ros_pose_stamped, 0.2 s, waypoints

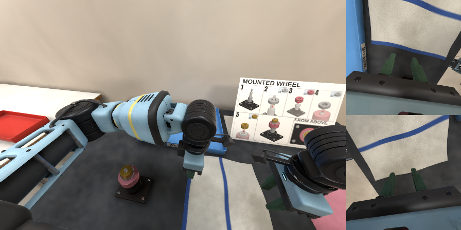R 356 -225 943, 0 4 -100, 99 -11 -1, 40. L 398 -9 941, 0 -1 -100, -100 2 0, 40. Base. Camera 202 17 1316, 77 14 -63, 18 -98 0
right_pose: {position: {x: 0.3557, y: -0.2253, z: 0.9425}, orientation: {x: -0.745, y: -0.667, z: -0.013, w: 0.016}}
right_gripper: {position: 0.0398}
left_pose: {position: {x: 0.3981, y: -0.0087, z: 0.9415}, orientation: {x: 0.699, y: -0.715, z: 0.003, w: 0.005}}
left_gripper: {position: 0.0400}
base: {forward: 0.0000, left: 0.0000, turn_left: 0.000}

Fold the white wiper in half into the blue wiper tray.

right_pose: {position: {x: 0.3643, y: -0.2326, z: 0.9405}, orientation: {x: -0.721, y: -0.693, z: -0.002, w: 0.007}}
left_pose: {position: {x: 0.3731, y: -0.0276, z: 0.9385}, orientation: {x: 0.699, y: -0.716, z: 0.002, w: 0.007}}
base: {forward: -0.0002, left: -0.0004, turn_left: 0.000}
